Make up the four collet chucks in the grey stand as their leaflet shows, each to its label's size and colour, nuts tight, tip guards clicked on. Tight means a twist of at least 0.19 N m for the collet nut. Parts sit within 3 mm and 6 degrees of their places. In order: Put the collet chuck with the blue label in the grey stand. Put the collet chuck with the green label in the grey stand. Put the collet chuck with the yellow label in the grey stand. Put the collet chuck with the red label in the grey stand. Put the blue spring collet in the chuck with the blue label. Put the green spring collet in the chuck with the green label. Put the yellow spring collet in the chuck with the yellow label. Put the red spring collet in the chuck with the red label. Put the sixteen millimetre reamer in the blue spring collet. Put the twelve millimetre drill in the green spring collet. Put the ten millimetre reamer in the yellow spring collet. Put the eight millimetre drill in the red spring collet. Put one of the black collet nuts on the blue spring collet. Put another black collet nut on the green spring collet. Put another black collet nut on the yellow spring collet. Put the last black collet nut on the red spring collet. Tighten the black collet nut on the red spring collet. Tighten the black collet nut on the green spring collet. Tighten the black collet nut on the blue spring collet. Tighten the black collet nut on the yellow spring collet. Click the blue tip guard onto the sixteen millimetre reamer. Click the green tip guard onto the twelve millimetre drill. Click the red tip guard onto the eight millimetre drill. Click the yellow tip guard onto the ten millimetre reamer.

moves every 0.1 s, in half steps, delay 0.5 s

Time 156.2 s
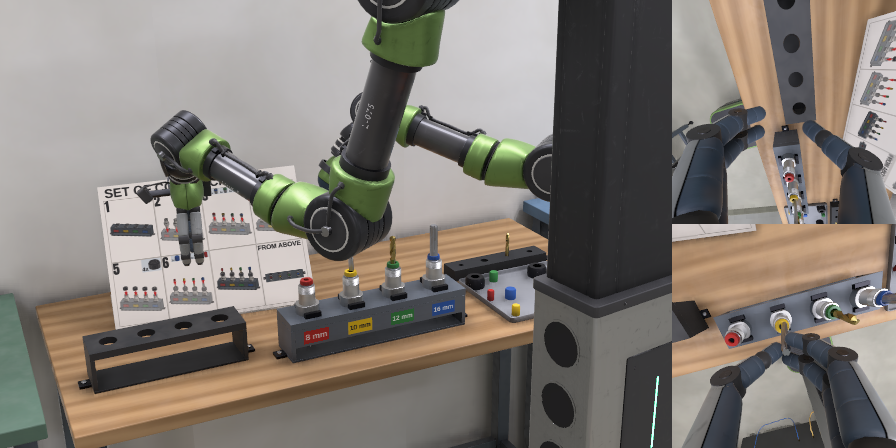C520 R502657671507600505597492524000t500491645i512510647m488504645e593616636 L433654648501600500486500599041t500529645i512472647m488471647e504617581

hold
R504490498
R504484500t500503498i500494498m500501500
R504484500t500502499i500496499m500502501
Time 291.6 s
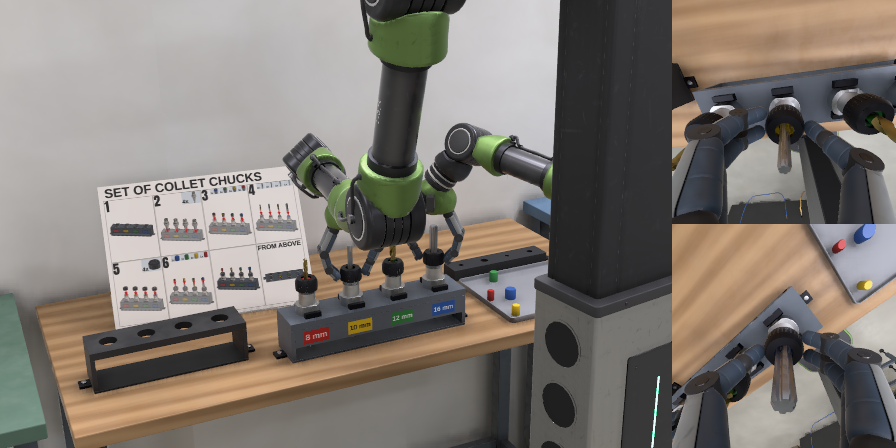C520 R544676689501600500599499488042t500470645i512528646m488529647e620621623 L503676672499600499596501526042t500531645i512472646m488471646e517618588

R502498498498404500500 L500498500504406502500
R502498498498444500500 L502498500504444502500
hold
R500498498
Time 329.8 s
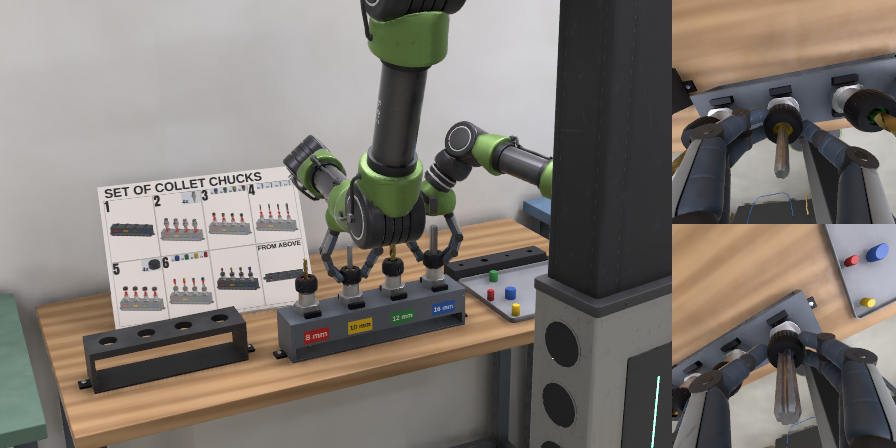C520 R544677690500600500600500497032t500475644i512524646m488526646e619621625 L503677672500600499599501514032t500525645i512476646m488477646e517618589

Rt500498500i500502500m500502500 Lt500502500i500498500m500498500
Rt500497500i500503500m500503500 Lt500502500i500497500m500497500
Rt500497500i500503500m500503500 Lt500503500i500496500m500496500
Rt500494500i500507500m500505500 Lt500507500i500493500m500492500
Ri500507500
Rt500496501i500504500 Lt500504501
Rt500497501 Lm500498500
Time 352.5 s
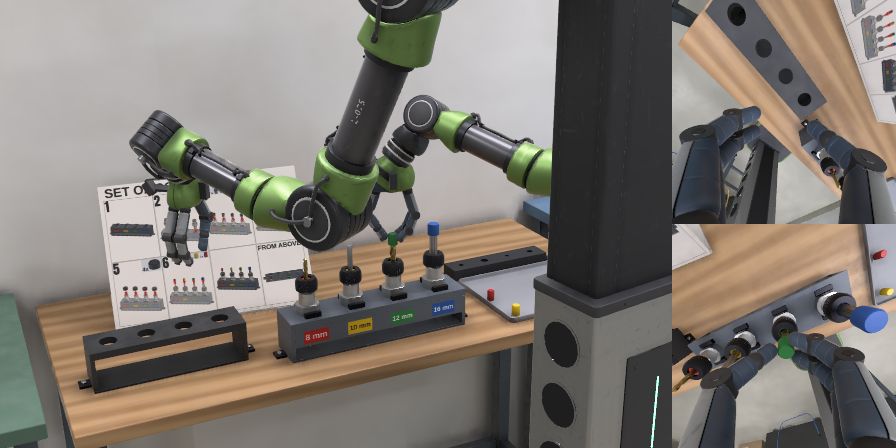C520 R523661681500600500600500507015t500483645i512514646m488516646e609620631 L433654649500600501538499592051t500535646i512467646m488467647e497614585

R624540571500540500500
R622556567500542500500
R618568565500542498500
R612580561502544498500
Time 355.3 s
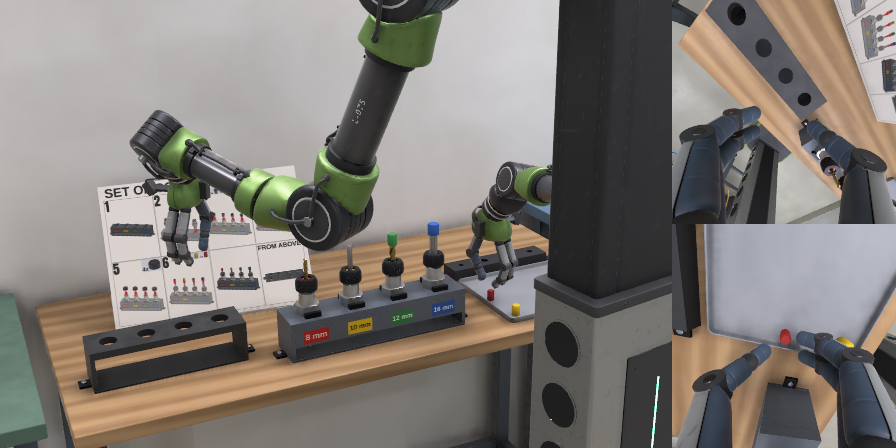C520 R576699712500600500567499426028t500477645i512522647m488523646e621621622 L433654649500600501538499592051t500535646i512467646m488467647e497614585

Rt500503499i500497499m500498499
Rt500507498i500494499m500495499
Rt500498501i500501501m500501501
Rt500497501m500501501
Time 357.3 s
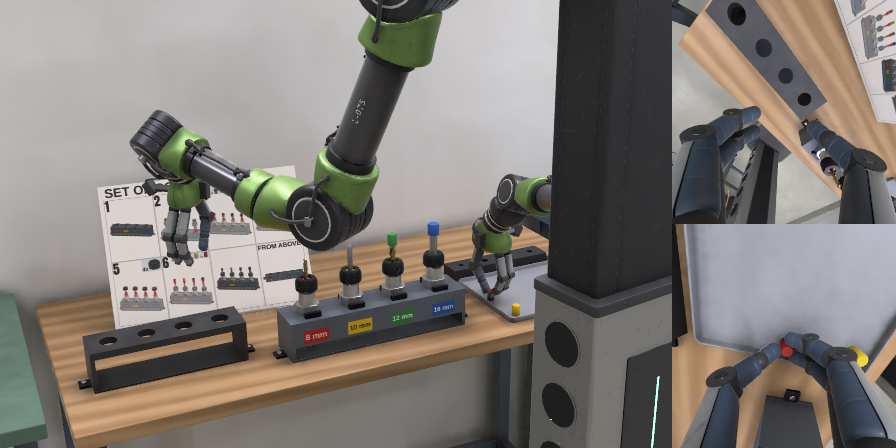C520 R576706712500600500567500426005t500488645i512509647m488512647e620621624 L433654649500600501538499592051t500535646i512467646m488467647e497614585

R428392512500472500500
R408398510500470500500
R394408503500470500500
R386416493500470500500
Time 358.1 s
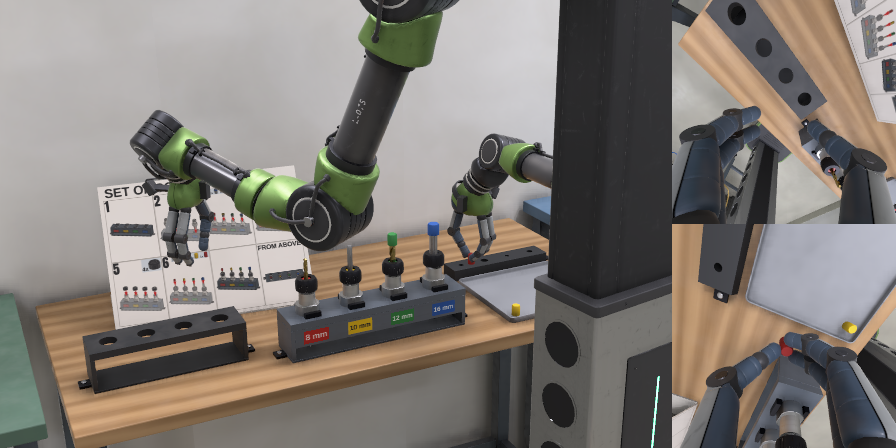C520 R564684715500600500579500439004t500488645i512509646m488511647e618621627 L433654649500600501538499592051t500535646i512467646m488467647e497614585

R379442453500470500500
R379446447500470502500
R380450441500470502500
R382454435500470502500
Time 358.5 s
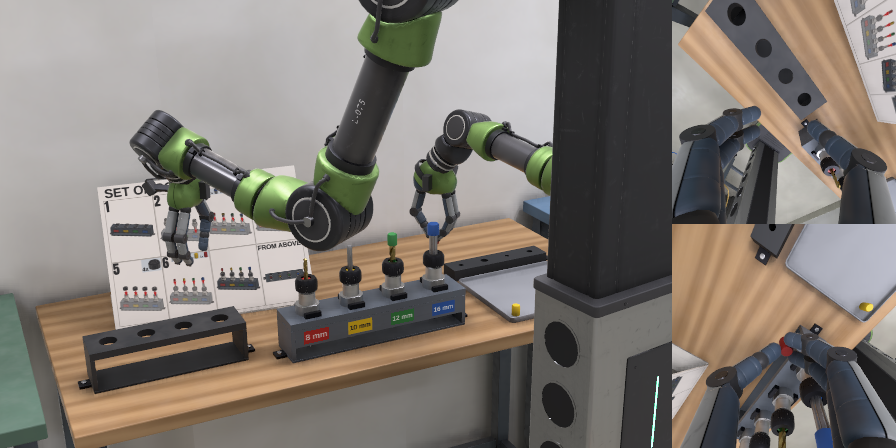C520 R544672712500600500588500453004t500488645i512509646m488511647e613620634 L433654649500600501538499592051t500535646i512467646m488467647e497614585

R384458429498470500500
R388460425498470500500
R392466417498470500500
R396468411500470502500
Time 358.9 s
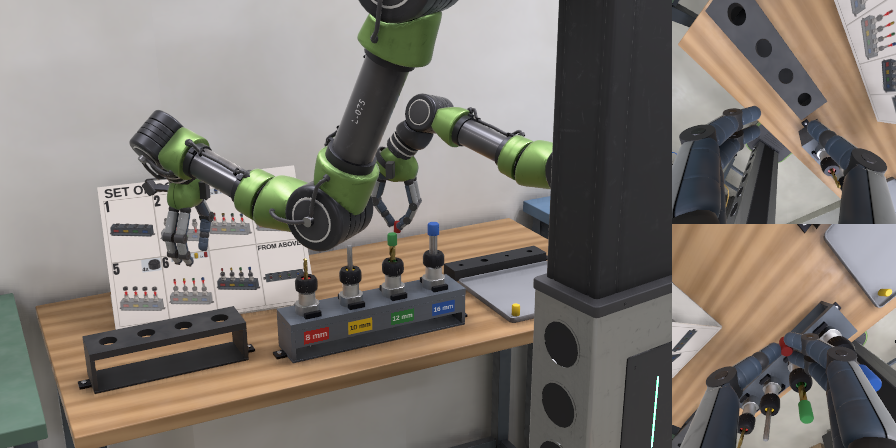C520 R524663705500600500595500469004t500488645i512509646m488511647e604618639 L433654649500600501538499592051t500535646i512467646m488467647e497614585

R399474403500472502500
R407482396500472502500
R419494392500474502500
R435506392500476502500
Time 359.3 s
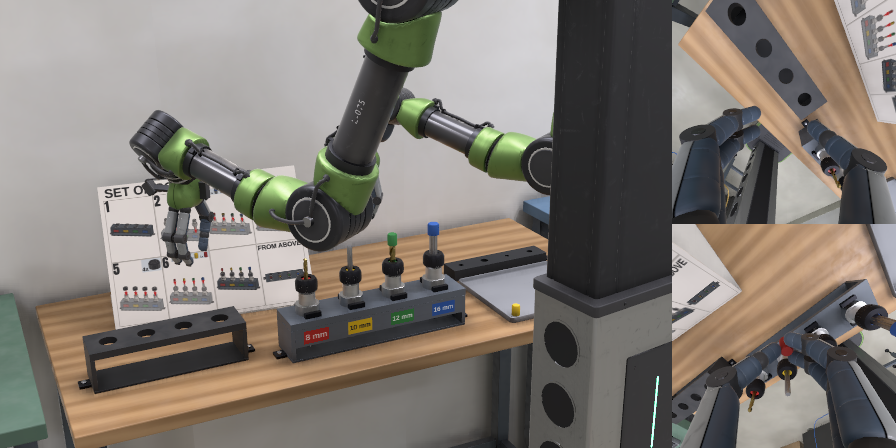C520 R505656693501600500599499485004t500488645i512509646m488511647e594615642 L433654649500600501538499592051t500535646i512467646m488467647e497614585

R458522413498480502500
R478532439498484500500
R493528468
R500516486t500504499m500494498
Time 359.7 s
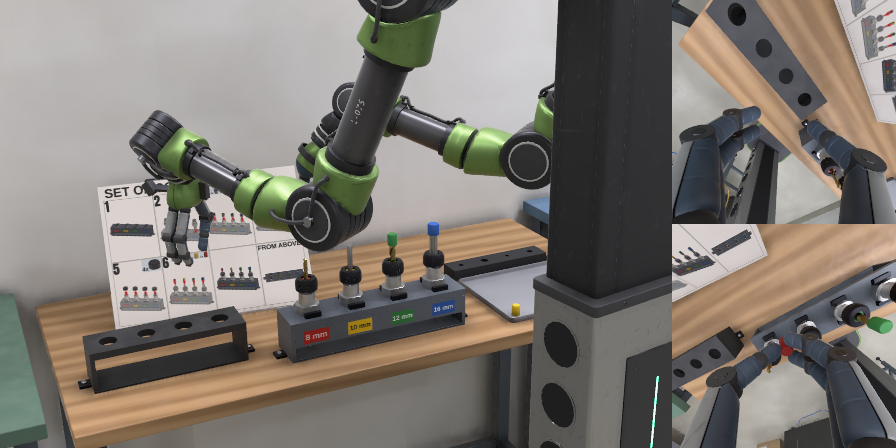C520 R489653678500600500600500502004t500488645i512509646m488511647e584612641 L433654649500600501538499592051t500535646i512467646m488467647e497614585

R502506496500498502500
hold
hold
hold
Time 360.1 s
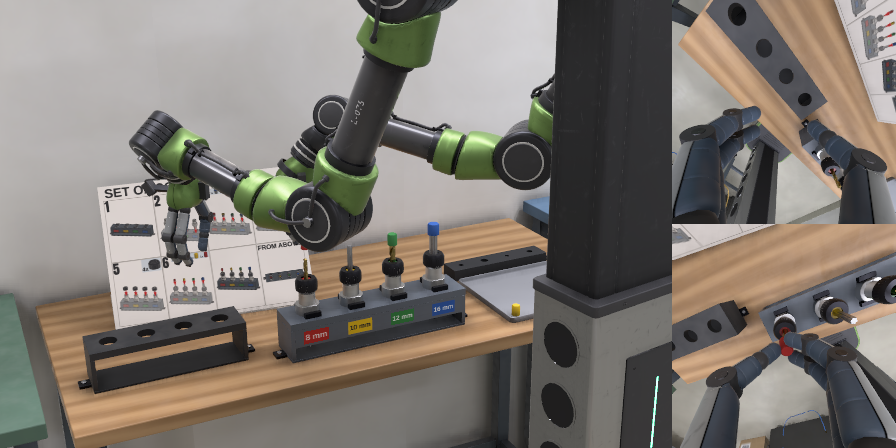C520 R481656664500600500599500513004t500488645i512509646m488511647e580611637 L433654649500600501538499592051t500535646i512467646m488467647e497614585

hold
R504498500
hold
R506496500
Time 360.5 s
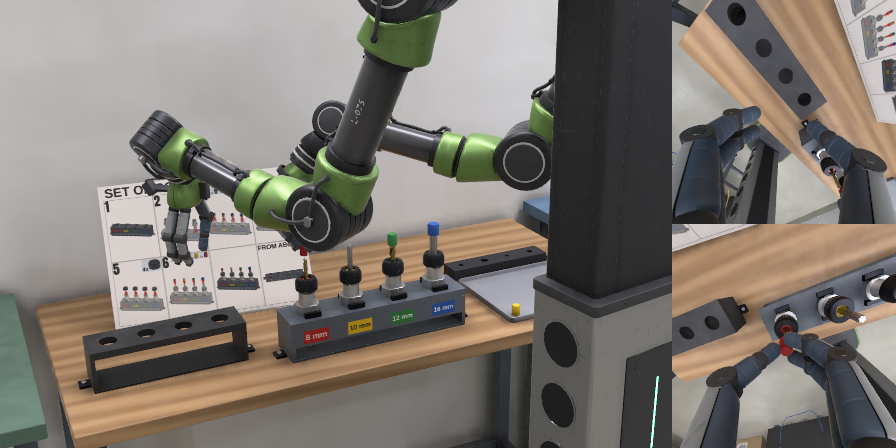C520 R481658663500600500599500514004t500488646i512509646m488510647e580611637 L433654649500600501538499592051t500535646i512467646m488467647e497614585

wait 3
Rt500507497m500494497
R504500498t500511495i500493497m500491496
R504502496t500512494i500492496m500490495
R504504494i500491496m500489495
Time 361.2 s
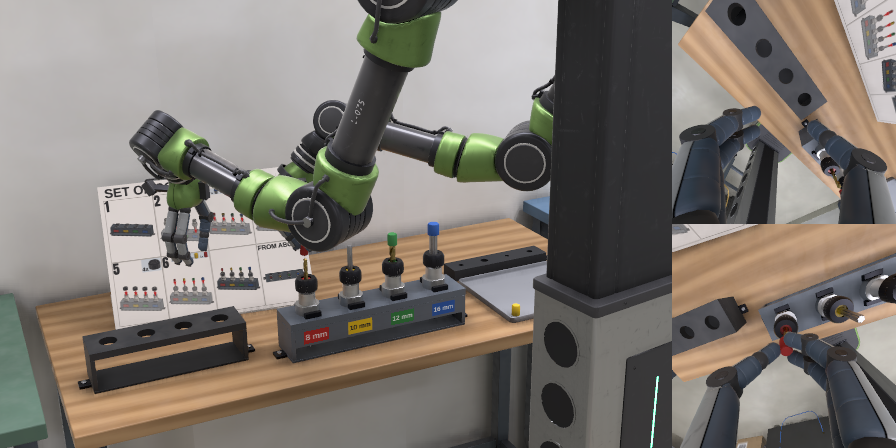C520 R481658663500600500599500514004t500488646i512509646m488510647e580611637 L433654649500600501538499592051t500535646i512467646m488467647e497614585

R504506494t500511496
R504508496t500510496
R504510498
R504512500
R504512500
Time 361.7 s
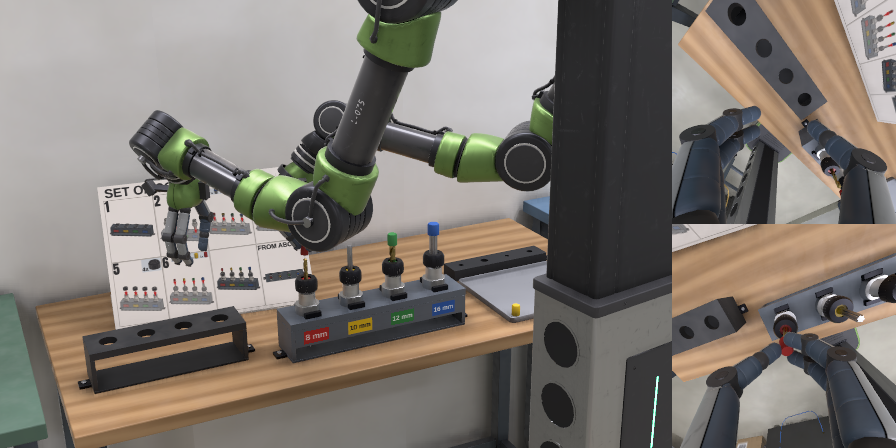C520 R482658663500600500599500514003t500489645i512508646m488510646e580611637 L433654649500600501538499592051t500535646i512467646m488467647e497614585

R504514500
R502512498
R502512498
R502512498
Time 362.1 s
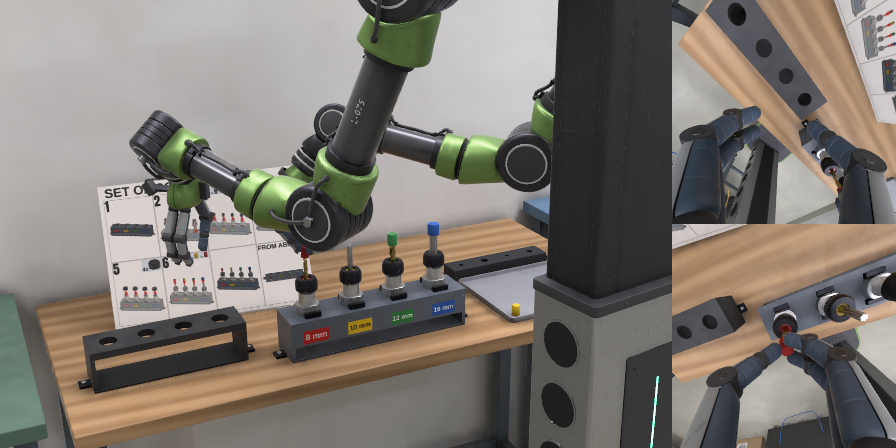C520 R482659663500600500599500514002t500489645i512508646m488510646e581611636 L433654649500600501538499592051t500535646i512467646m488467647e497614585

R502512500
R504514500
R504514500
R504514500
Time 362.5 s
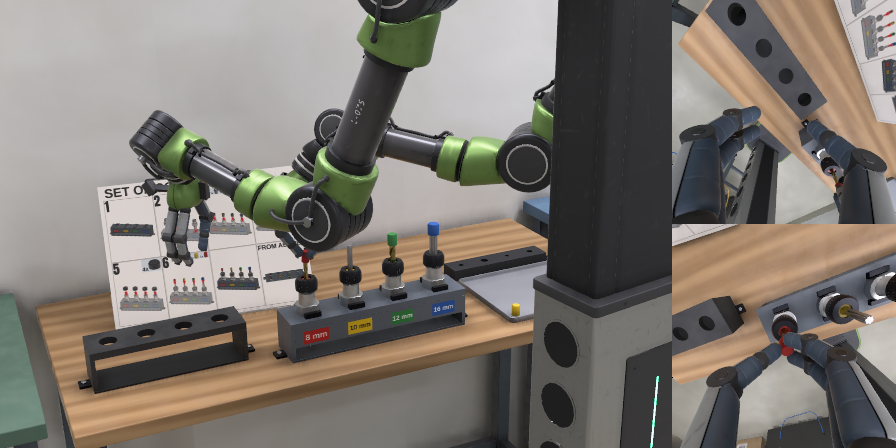C520 R482662663500600500599500514002t500489645i512508646m488510646e581611636 L433654649500600501538499592051t500535646i512467646m488467647e497614585

Rt500511495m500491497
hold
hold
R504504498m500492497
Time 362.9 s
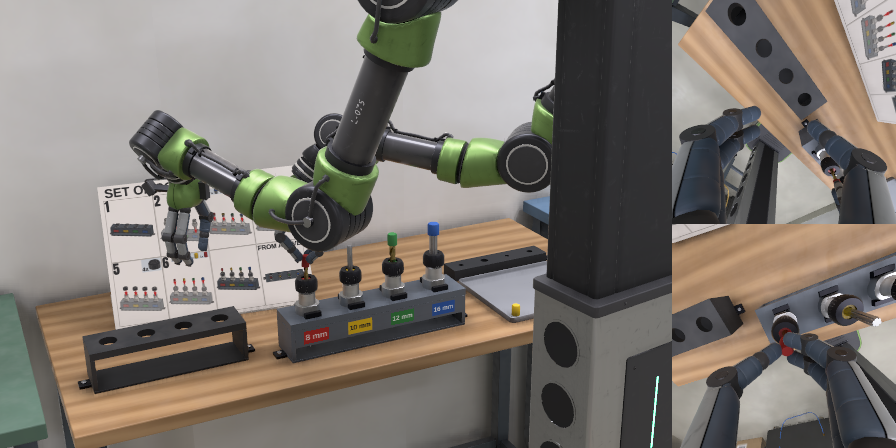C520 R482664663500600500599500514002t500489645i512508646m488510646e581611636 L433654649500600501538499592051t500535646i512467646m488467647e497614585

R504500498t500506497i500497498m500496498
Rt500496500i500506500m500505500
R504494498t500489501i500513501m500510501
R506478498500498500500t500488501i500513501m500511501
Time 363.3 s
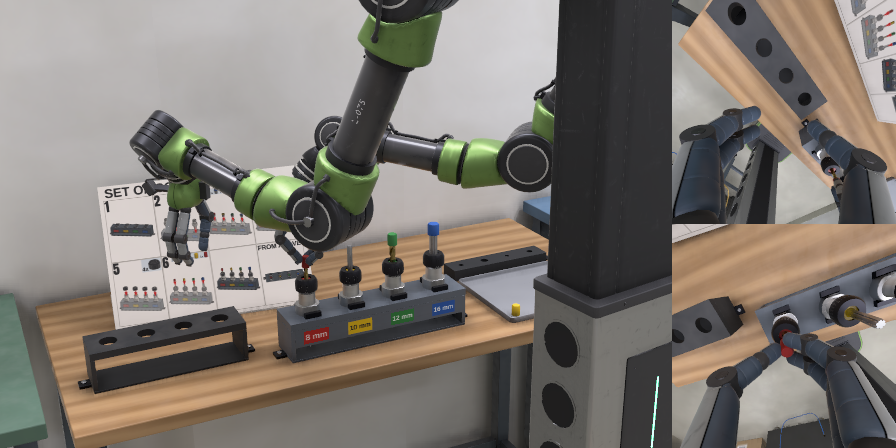C520 R482665663499600500599501514002t500490644i512507646m488510646e581611636 L433654649500600501538499592051t500535646i512467646m488467647e497614585

R512458498500496500500i500511501m500509501
R538452495500490500500t500497500i500504500m500504500
R572456494500482500500i500501500m500501500
R608474497500478500500
R634488506500476500500
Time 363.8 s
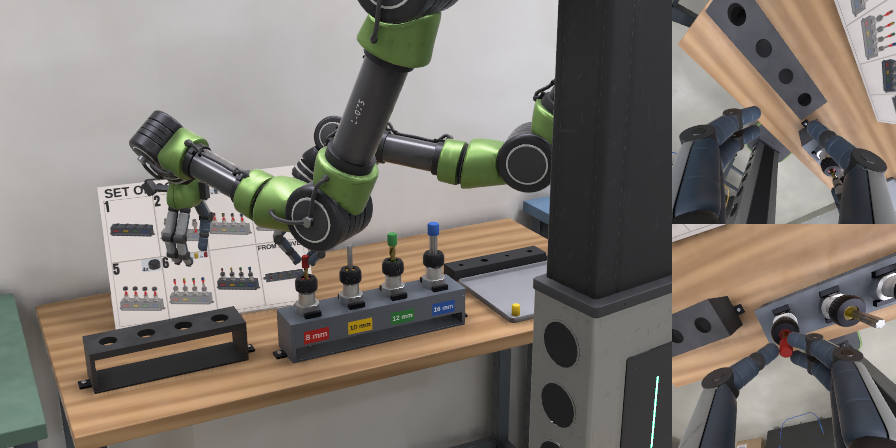C520 R482664663500600500599500514015t500483645i512515646m488516646e581612636 L433654649500600501538499592051t500535646i512467646m488467647e497614585

R646502512500476498500
R651512518500476498500
R651520524500476498500
R649526528500476498500
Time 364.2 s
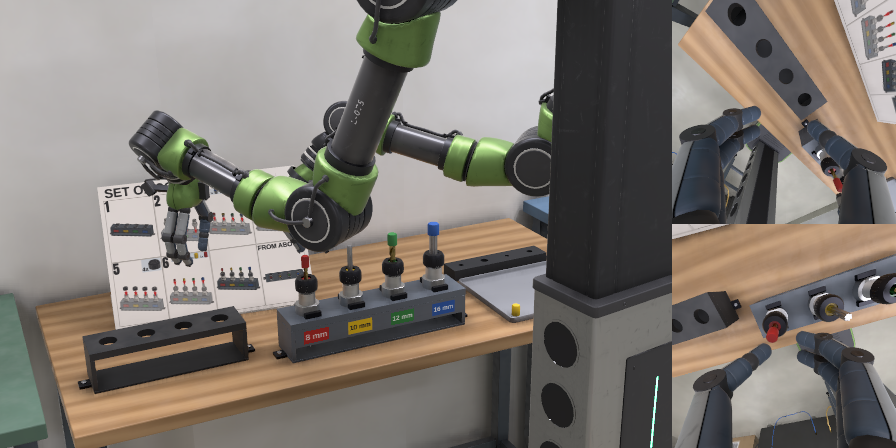C520 R488658662499600500598500520027t500477645i512522646m488522646e584613636 L433654649500600501538499592051t500535646i512467646m488467647e497614585

R647530532500478498500
R645532534500478498500
R643536536500480498500
R643540538500480498500
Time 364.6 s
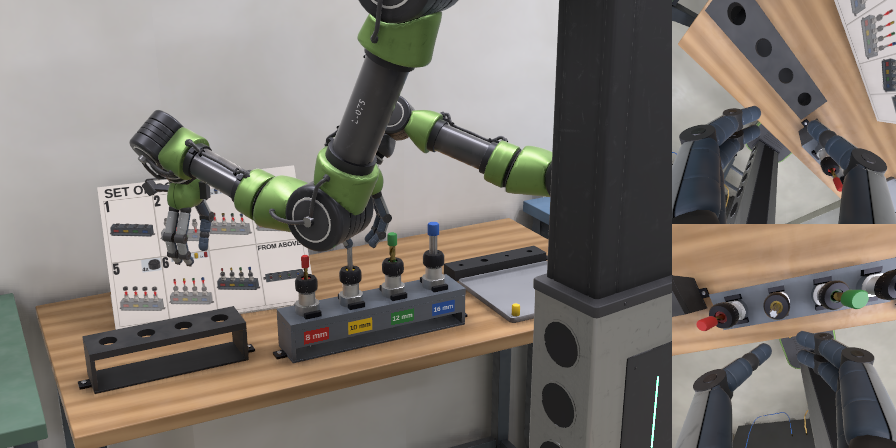C520 R511658664499600500594501533027t500478645i512521646m488521646e601619632 L433654649500600501538499592051t500535646i512467646m488467647e497614585

R639546542500480498500
R637548544500478498500
R633554549500478498500
R631560551500476498500
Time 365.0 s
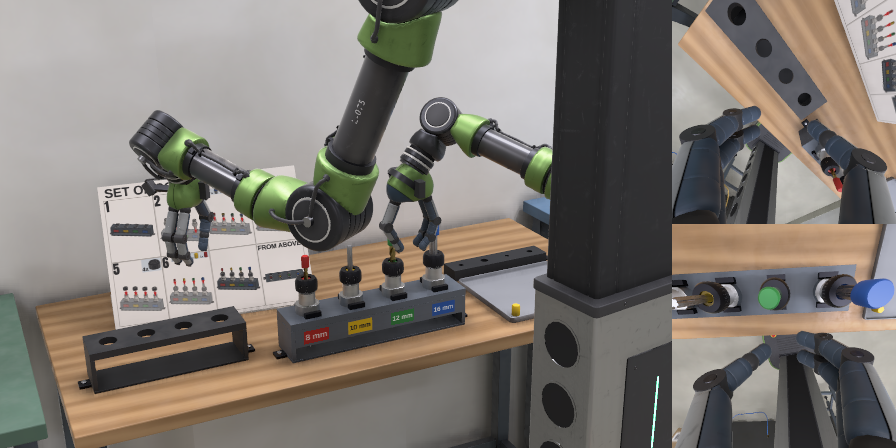C520 R534662670500600500589500545027t500478645i512521646m488521646e616621626 L433654649500600501538499592051t500535646i512467646m488467647e497614585

R625568553500476498500
R619576555500476498500
R605588555500478498500
R591600552500480498500
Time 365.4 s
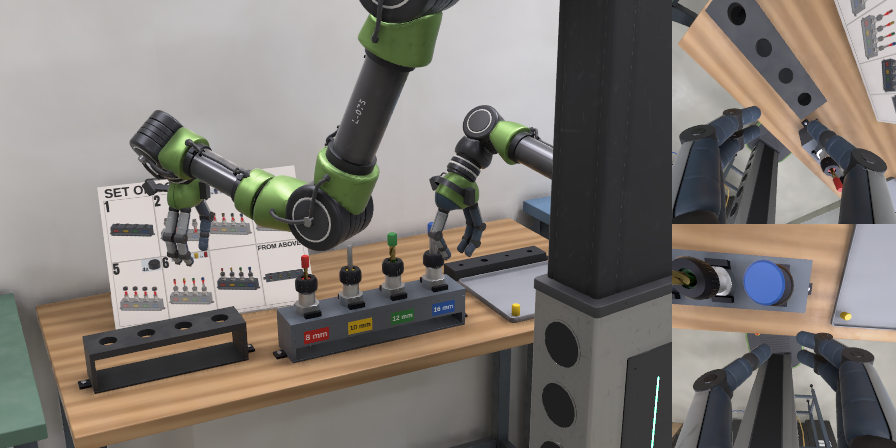C520 R556670677500600500584500555027t500478645i512521646m488521646e623621619 L433654649500600501538499592051t500535646i512467646m488467647e497614585

R563600540500484498500
R539590525502488498500
R518560512
R508532504
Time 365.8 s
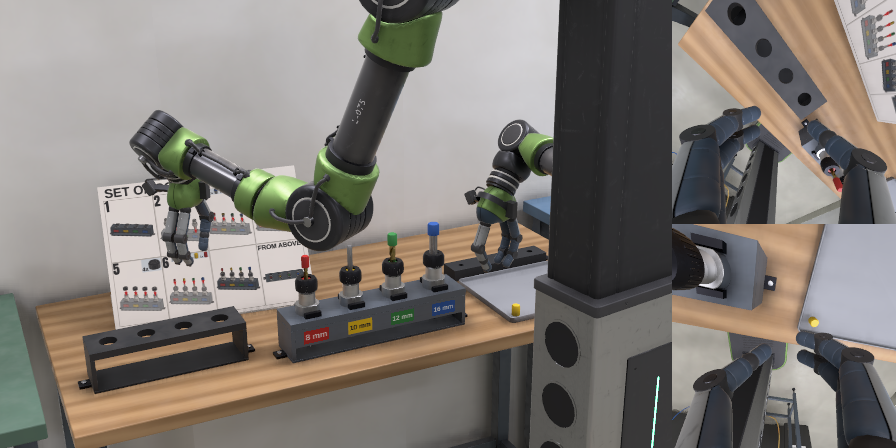C520 R576681686499600500576501566027t500478645i512521646m488521646e623621617 L433654649500600501538499592051t500535646i512467646m488467647e497614585

hold
hold
hold
hold
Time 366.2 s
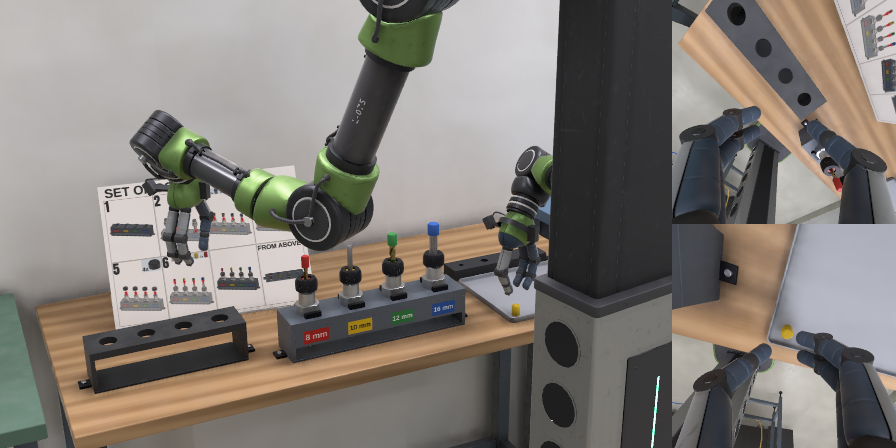C520 R586696692499600499570501572027t500478645i512521646m488521646e620621623 L433654649500600501538499592051t500535646i512467646m488467647e497614585

hold
hold
R500500498
hold
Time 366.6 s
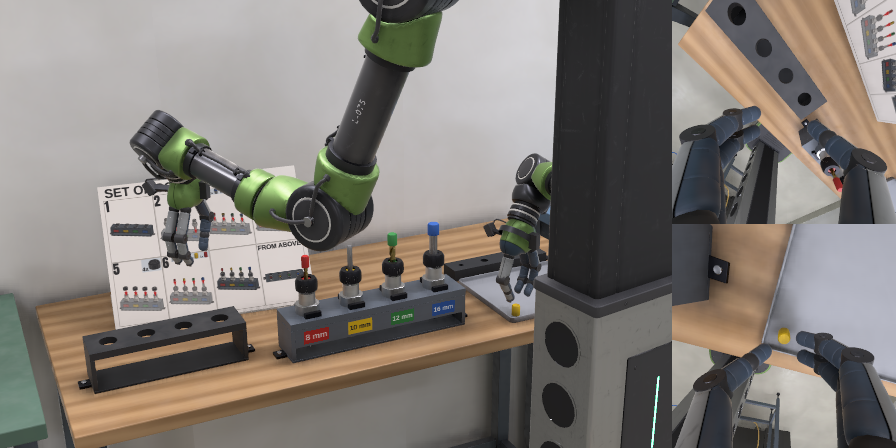C520 R586699693500600500569500572027t500478645i512521646m488521646e620621625 L433654649500600501538499592051t500535646i512467646m488467647e497614585

R500500498
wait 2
R500514498t500501500m500499500
R498528498t500505499i500496499m500496499
R498538498t500501500i500499500m500499500
R500538498t500506498i500495499m500496499
R502526498t500501500i500500501m500499500
R502514498t500505498i500496499m500496499
R502504498500500500500t500499500i500500501m500500501
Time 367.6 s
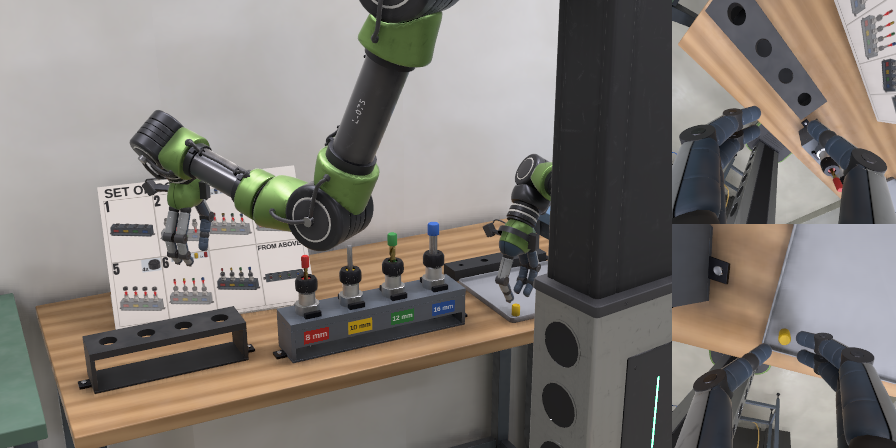C520 R586699693500600500569500572026t500478645i512521646m488521646e620621625 L433654649500600501538499592051t500535646i512467646m488467647e497614585

Rt500497502i500501501m500501501
Rt500496502i500502501
hold
Rt500504500i500494500m500495500
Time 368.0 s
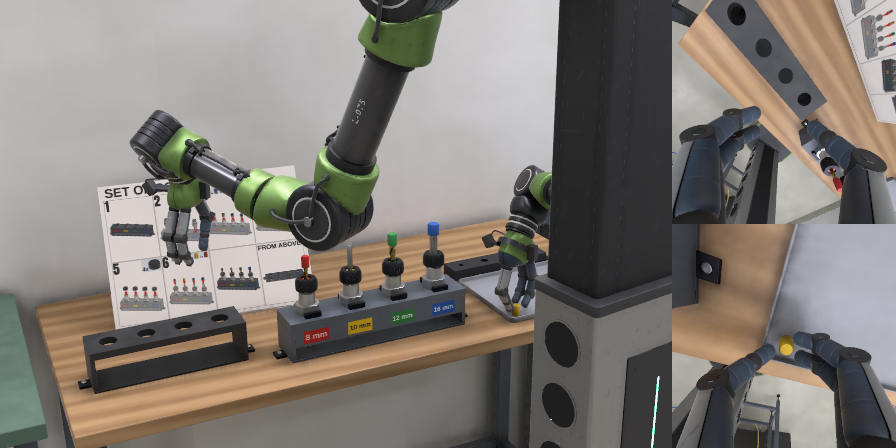C520 R586705692500600500569500572019t500482644i512518646m488518646e620621626 L433654649500600501538499592051t500535646i512467646m488467647e497614585

Ri500494500
Rt500504500i500494500m500495500
Rt500504500i500494500m500495500
Rt500504500i500494500m500495500
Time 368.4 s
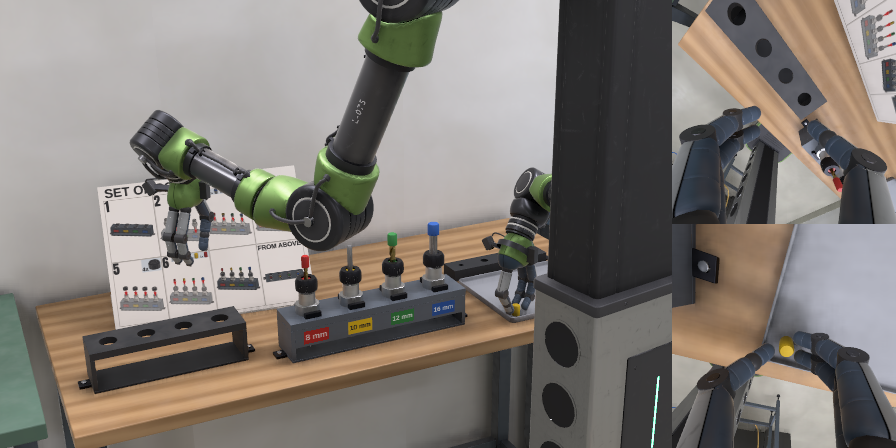C520 R586706692500600500569500572020t500481645i512519647m488518647e620621627 L433654649500600501538499592051t500535646i512467646m488467647e497614585

Rt500499500i500494500m500495500
Rt500502499i500498499m500498499
Rt500506498i500496498m500497498
Rt500508497
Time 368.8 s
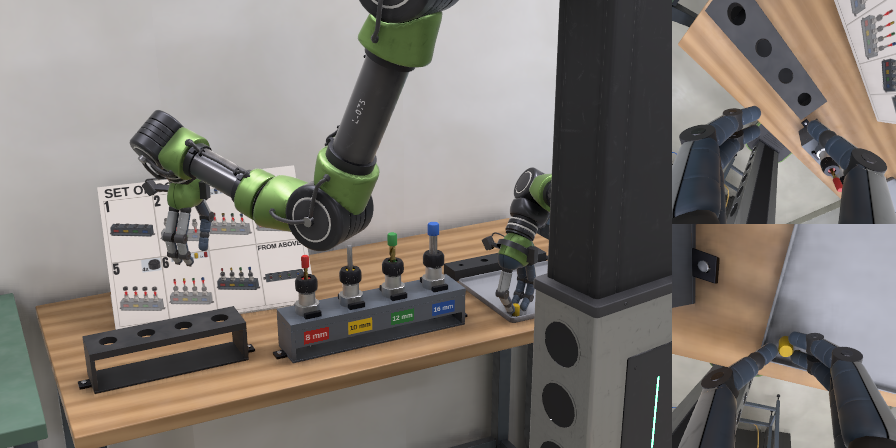C520 R586706692500600500569500572011t500485645i512513647m488514647e620621627 L433654649500600501538499592051t500535646i512467646m488467647e497614585

Ri500496498m500497499
Rm500496499
Rt500505499i500495498
R500494500t500504499m500495498
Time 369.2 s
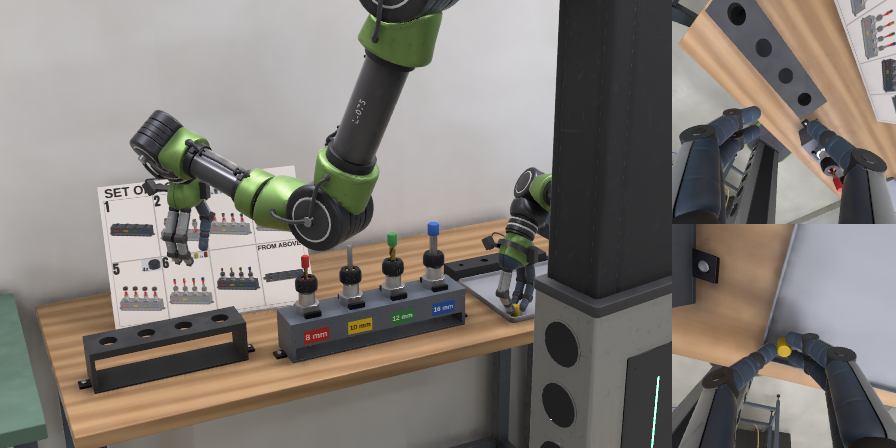C520 R586706692500600500569500572009t500485646i512510647m488511647e620621627 L433654649500600501538499592051t500535646i512467646m488467647e497614585

R500470498
R498440496
R486410484
R471390473
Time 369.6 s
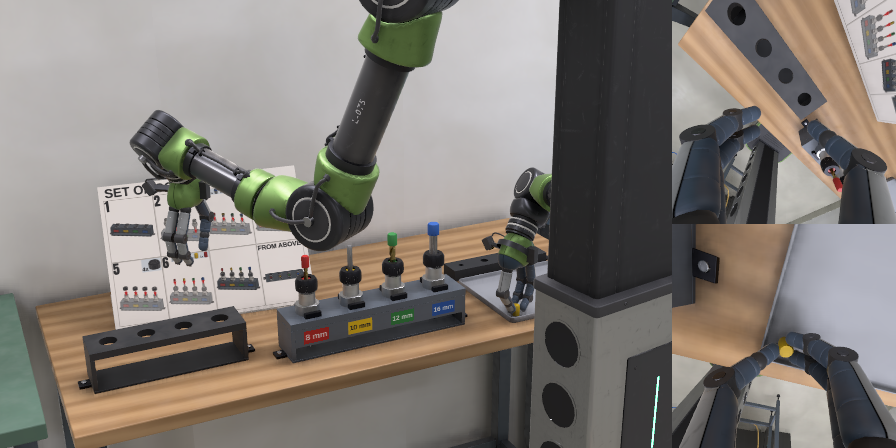C520 R586706692500600500569500572007t500487645i512511647m488512647e620621627 L433654649500600501538499592051t500535646i512467646m488467647e497614585

R451384461
R433388454
R417398452
R405408450
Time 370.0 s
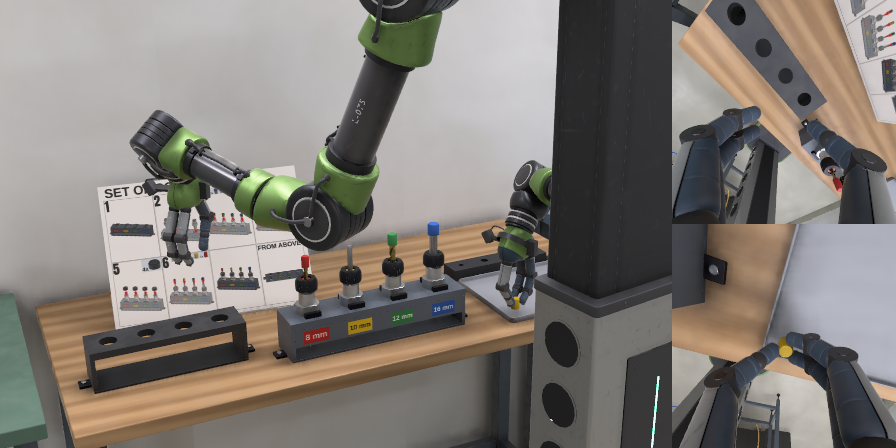C520 R585701692500600500569500572007t500487645i512510647m488511646e620621625 L433654649500600501538499592051t500535646i512467646m488467647e497614585

R395416453
R389422455
R383428459
R379432461
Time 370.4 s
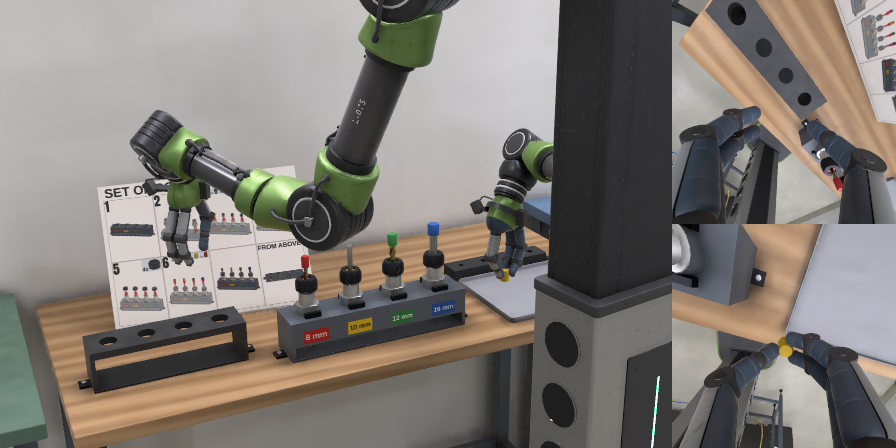C520 R577683686501600501569499572007t500487645i512510647m488511646e622621620 L433654649500600501538499592051t500535646i512467646m488467647e497614585

R375436465
R373442467
R371448471
R369452475
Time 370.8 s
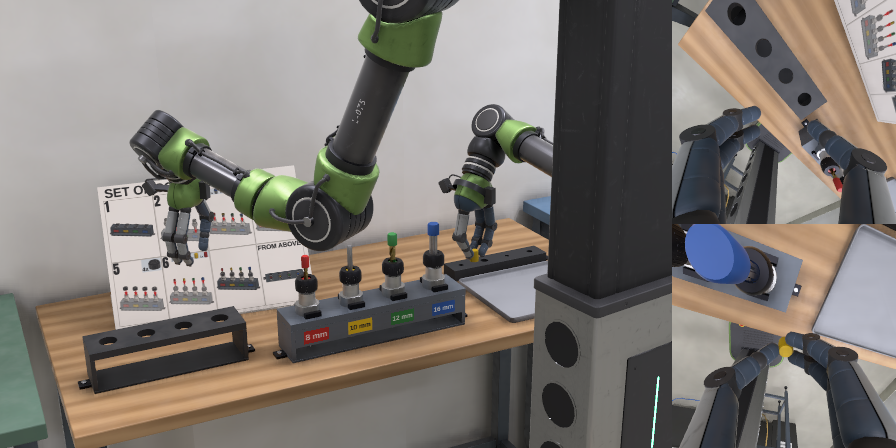C520 R560669679501600500569499572007t500487645i512510647m488511646e622621621 L433654649500600500538500592051t500535646i512467646m488467647e497614585

R365458482
R366464488
R368476495
R378490503
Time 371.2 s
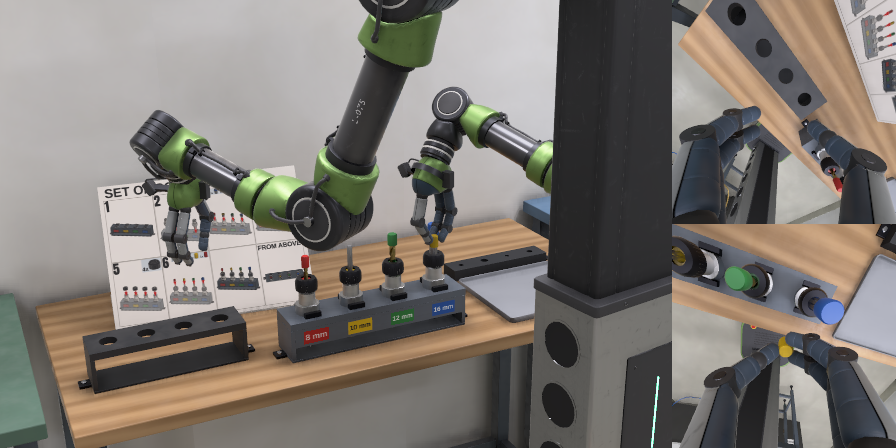C520 R540659674501600500569499572007t500487645i512510647m488511646e615621628 L433654649500600501538500592051t500535646i512467646m488467647e497614585

R408512506
R442528508
R474526507
R492516504
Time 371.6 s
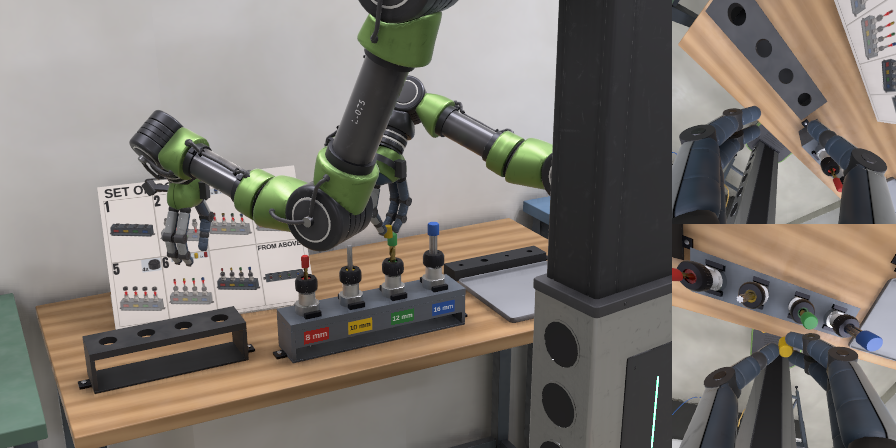C520 R518653671501600500569499572007t500487645i512510647m488511646e601618636 L433654649500600501538499592051t500535646i512467646m488467647e497614585

hold
hold
hold
hold
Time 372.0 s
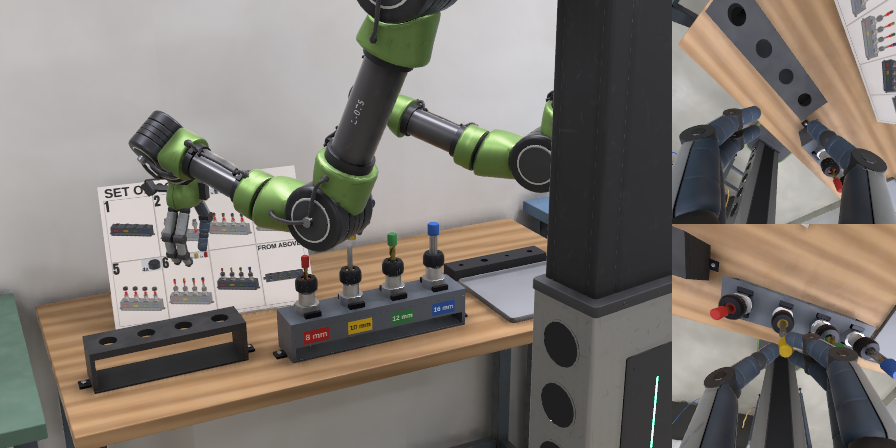C520 R503655672501600500569499572007t500487645i512510647m488511646e588614641 L432654649500600501538499592051t500535646i512467646m488467647e497614585

Rt500508497i500493497m500494498
R504500496t500512495i500490496m500491497
R506502494
R506504494t500512495i500490496m500491496
R504508496m500490496
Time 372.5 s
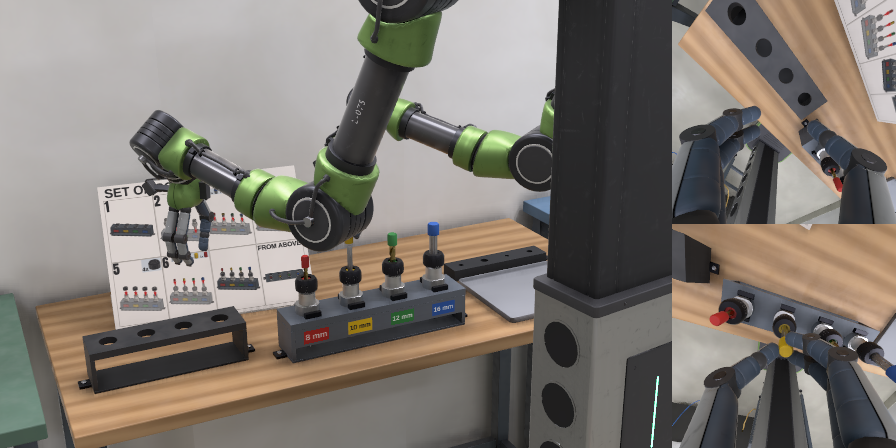C520 R502656672501600500569500572007t500487645i512510647m488511646e588613642 L433654649500600501538499592051t500535646i512467646m488467647e497614585

R502510498
R502512498
R504512500
R504512500
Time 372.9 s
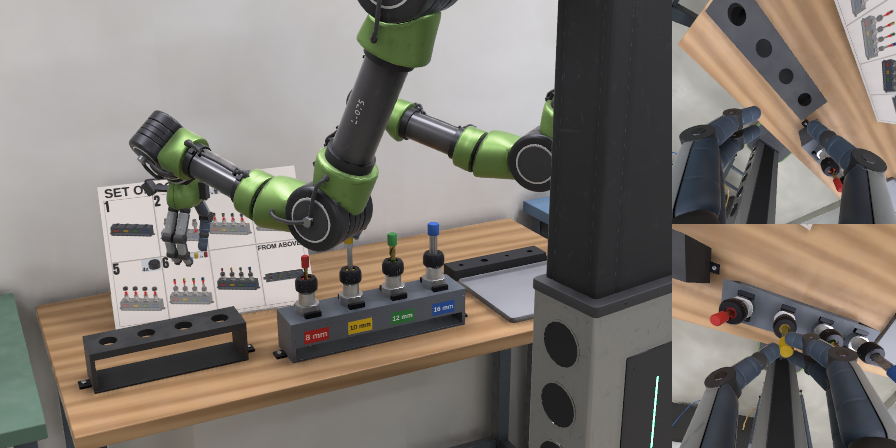C520 R502656672501600500569500572005t500488645i512510647m488511647e588613641 L433654649500600501538499592051t500535646i512467646m488467647e497614585

R504512500
R502512498
R502512498
R502512498
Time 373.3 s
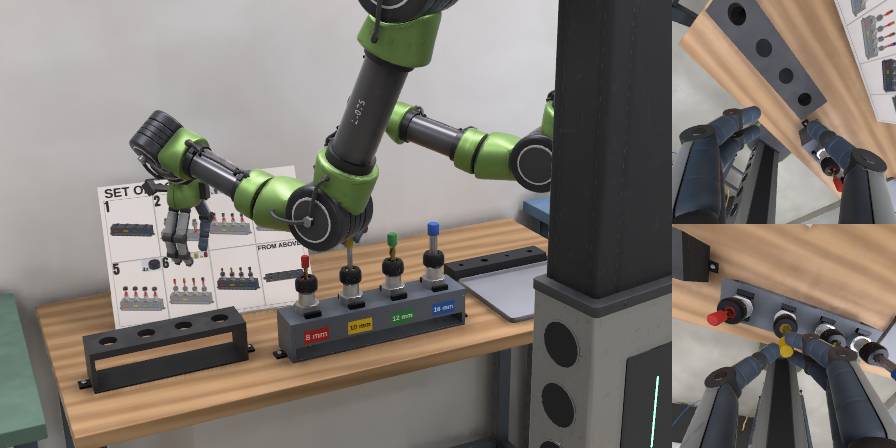C520 R502658671501600500569500572005t500488645i512509647m488511646e588614641 L433654649500600501538499592051t500535646i512467646m488467647e497614585

R504512500
R504512500
R504512500
R504512500
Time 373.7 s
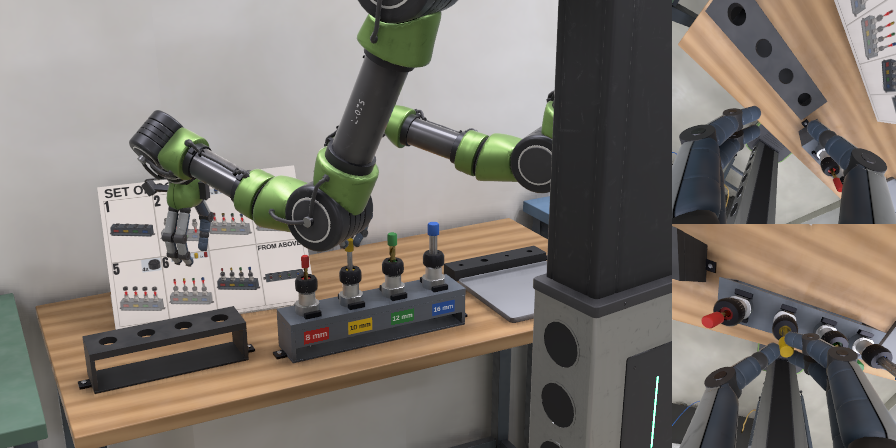C520 R502660671501600500569500572005t500488645i512509647m488511646e589614641 L433654649500600501538499592051t500535646i512467646m488467647e497614585

hold
hold
hold
R504506498t500506498i500495498m500495498
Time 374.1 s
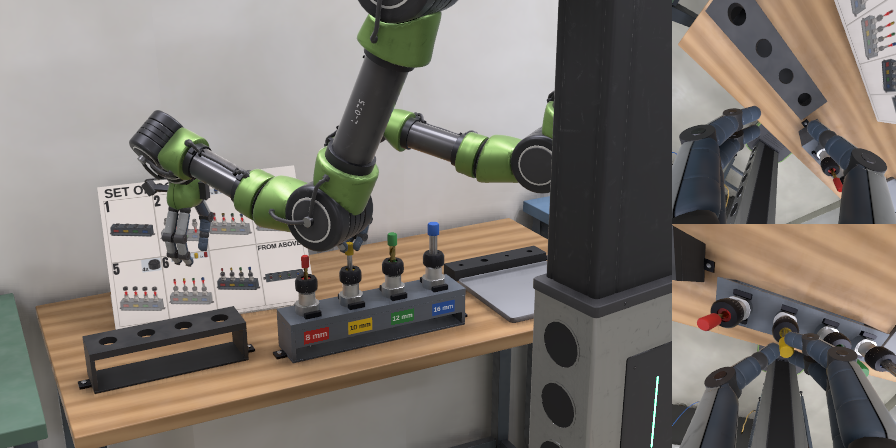C520 R502662671501600500569500572005t500488645i512509646m488510646e589614641 L433654649500600501538499592051t500535646i512467646m488467647e497614585

R504502498t500501500i500500501m500500501
R504500498t500498500i500502500m500501500
R504496498500502500500t500497500i500503500m500503500
R504478498500506500500t500497500i500504500m500504500
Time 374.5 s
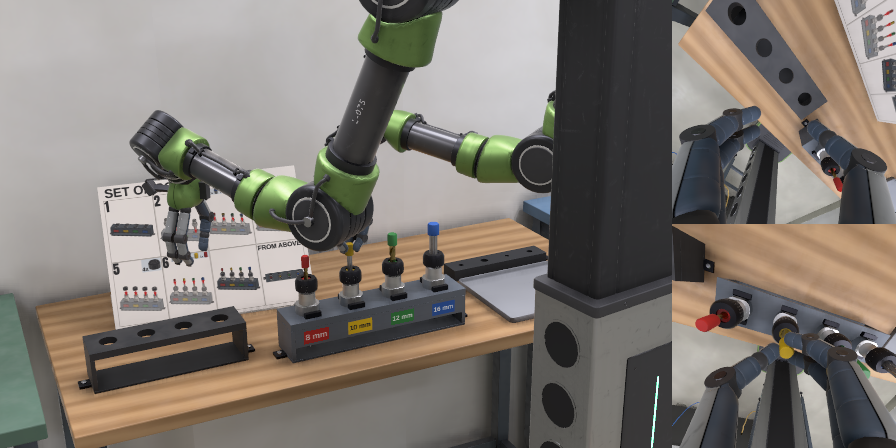C520 R502663672500600500569500572004t500488645i512509646m488510646e589614641 L433654649500600501538499592051t500535646i512467646m488467647e497614585

R508456500500514502500t500492500i500511500m500509500
R526442511500522502500t500484500i500520500m500518500
R553442523500530502500t500483500i500519500m500518500
R585456540500534500500i500513500m500513500
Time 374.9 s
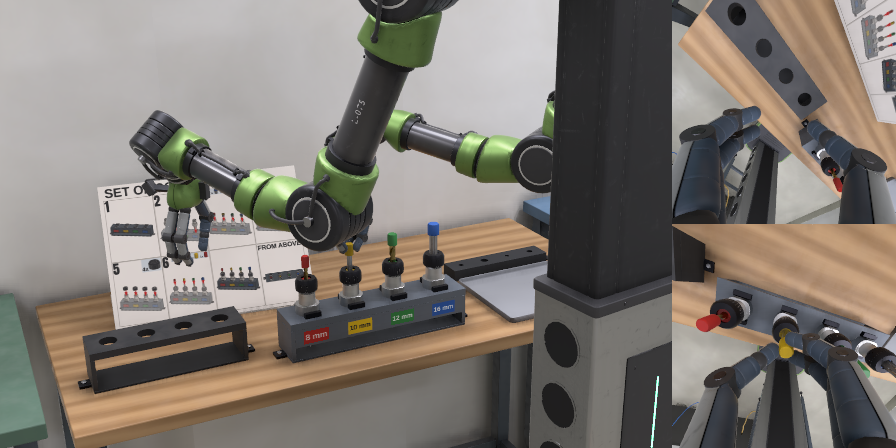C520 R502662671500600500569500572007t500486645i512510647m488511647e589614641 L433654649500600501538499592051t500535646i512467646m488467647e497614585

R609470553498536500500
R626484561500536500500
R632494565500536500500
R634502565500536500500
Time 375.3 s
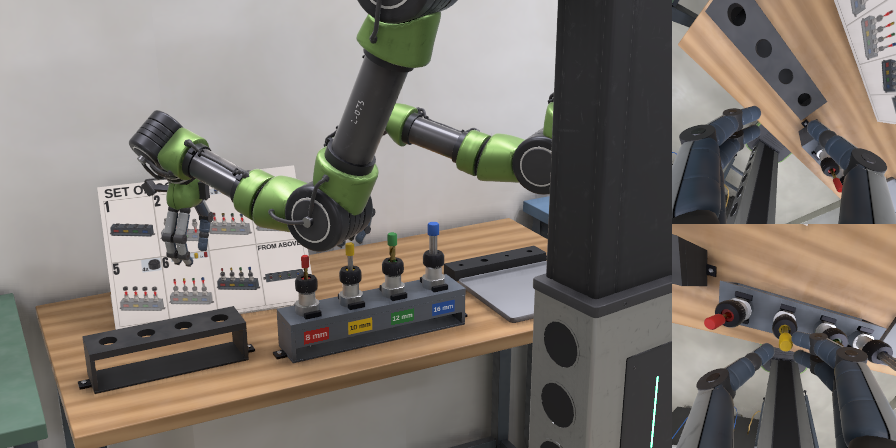C520 R503657672500600500573500568025t500478645i512520647m488520647e590614640 L433654649500600501538499592051t500535646i512467646m488467647e497614585

R632506565500536498500
R632508565500536498500
R632510565500536498500
R632510565502538500500
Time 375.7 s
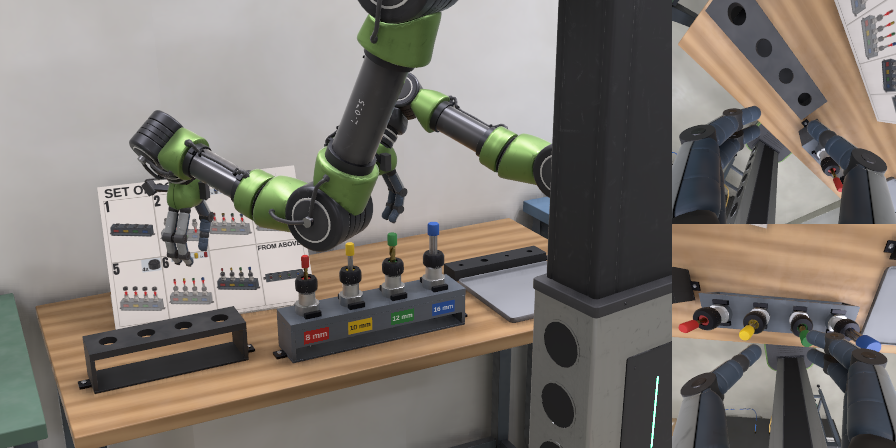C520 R518652680499600500585501553050t500466645i512533647m488533647e600618638 L433654649500600501538499592051t500535646i512467646m488467647e497614585

R630510561502538500500
R615506553502534498500
R593504544500526498500
R561502528500516498500
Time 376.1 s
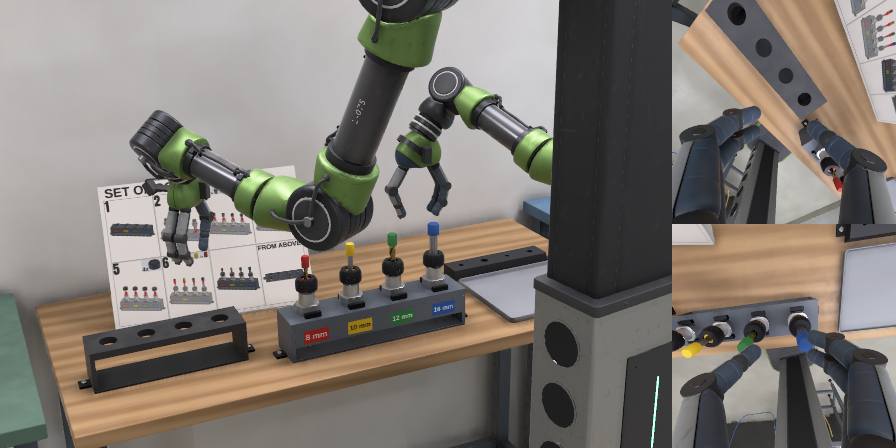C520 R539652690499600499594501534050t500466645i512533647m488533647e611620634 L433654649500600501538499592051t500535646i512467646m488467647e497614585

hold
hold
hold
hold
